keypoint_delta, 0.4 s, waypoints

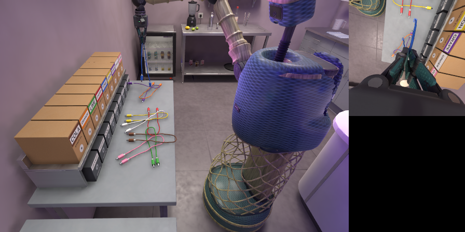R -202 351 1254, -1 100 -1, -100 -1 2, 5. Base. Camera 1637, 0 61 79, 100 -1 0

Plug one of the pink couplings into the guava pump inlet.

R500500500495499500505499499 B500500500
